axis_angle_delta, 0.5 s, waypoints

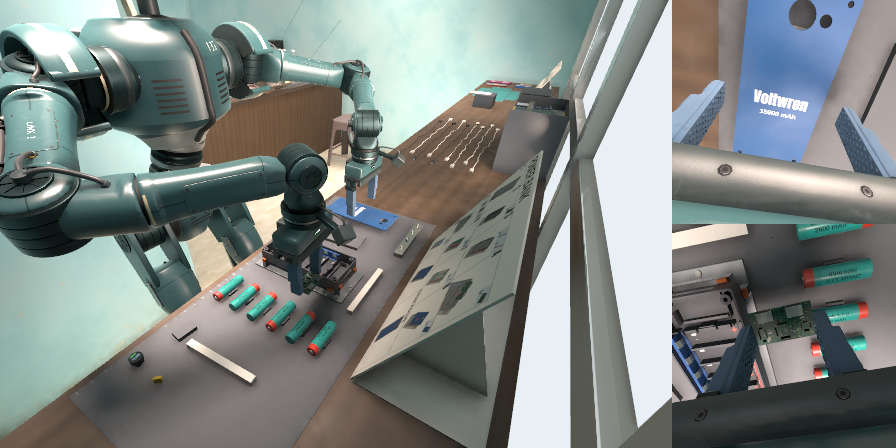R 488 -121 68, 0 0 -100, 6 -100 0, 51. L 424 216 43, 0 0 -100, -4 -100 0, 100. Base. Camera 754 -465 462, -43 72 -54, 85 52 2

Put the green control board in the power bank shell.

right position: 1.3 7.9 0.1; rotation: 0.08 -0.06 -1.00 3.2; gripper: 4.7
left position: 0.0 0.0 0.0; rotation: -1.00 0.07 -0.01 0.1
base: 0.0 0.0 0.0
